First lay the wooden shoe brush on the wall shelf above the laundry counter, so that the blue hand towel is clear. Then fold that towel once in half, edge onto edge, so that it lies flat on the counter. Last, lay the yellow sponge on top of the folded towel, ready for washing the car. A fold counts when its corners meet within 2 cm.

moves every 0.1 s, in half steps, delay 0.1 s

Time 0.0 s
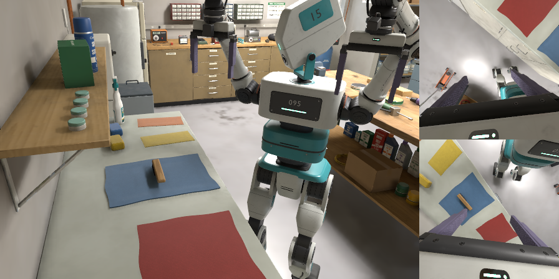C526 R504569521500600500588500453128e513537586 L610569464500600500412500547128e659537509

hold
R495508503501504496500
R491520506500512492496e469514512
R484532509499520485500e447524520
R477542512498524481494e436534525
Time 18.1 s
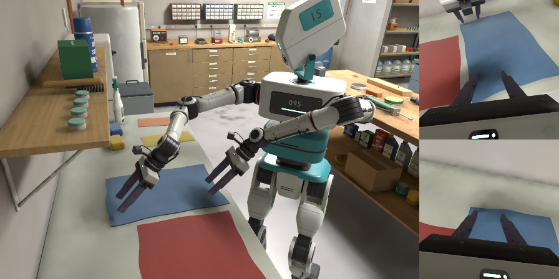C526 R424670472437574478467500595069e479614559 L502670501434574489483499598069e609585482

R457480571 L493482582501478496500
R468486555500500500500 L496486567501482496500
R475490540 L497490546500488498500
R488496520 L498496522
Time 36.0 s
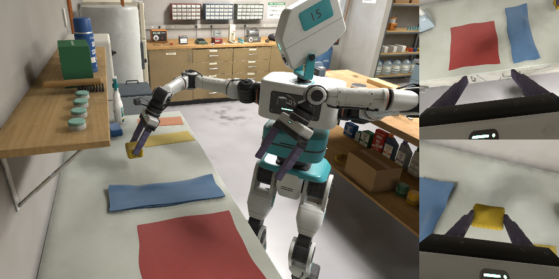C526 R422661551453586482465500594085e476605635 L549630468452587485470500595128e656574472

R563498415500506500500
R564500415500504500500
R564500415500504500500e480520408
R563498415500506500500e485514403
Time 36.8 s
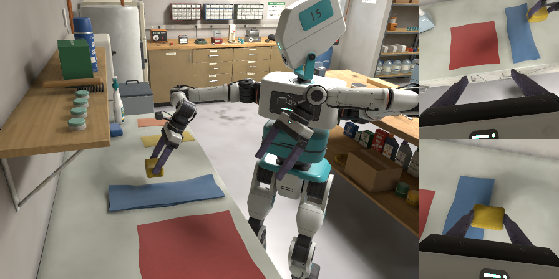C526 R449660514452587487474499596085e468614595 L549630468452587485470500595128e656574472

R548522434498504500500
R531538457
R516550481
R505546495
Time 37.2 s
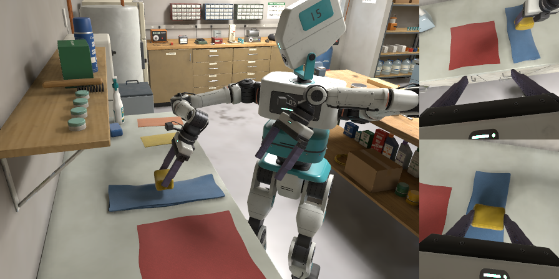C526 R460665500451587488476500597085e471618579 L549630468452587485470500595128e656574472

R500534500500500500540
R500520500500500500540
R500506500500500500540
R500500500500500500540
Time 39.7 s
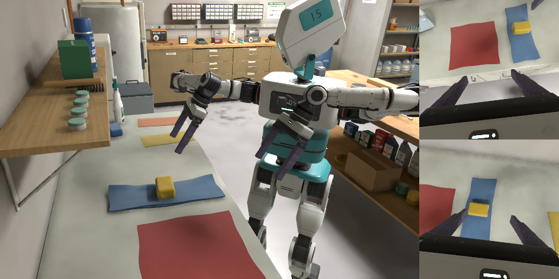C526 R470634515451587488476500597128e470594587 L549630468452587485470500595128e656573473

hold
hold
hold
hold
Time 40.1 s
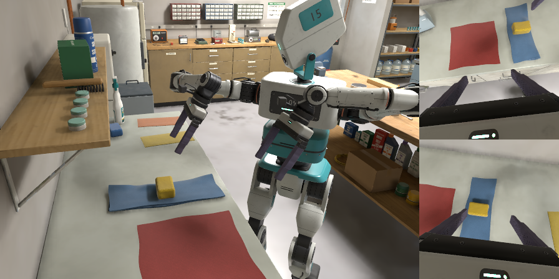C526 R470634514451587489477500597128e470594587 L549630468452587485470500595128e656573473

hold
hold
hold
hold
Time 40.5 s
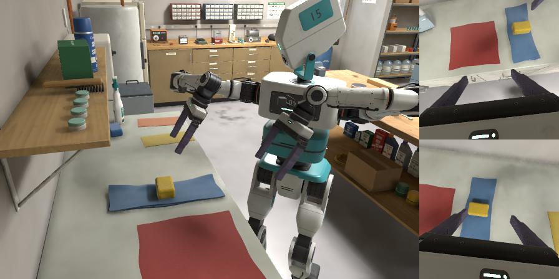C526 R470634514451587489477500597128e470594587 L549630468452587485470500595128e656573473

done
